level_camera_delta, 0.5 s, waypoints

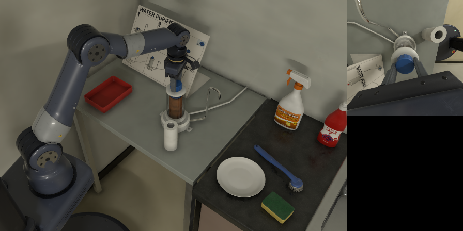R 14 895 1026, -1 100 0, -37 0 -93, 45. Camera 1109, 0 72 69, 100 -1 0

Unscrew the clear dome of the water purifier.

R500499499501404498490
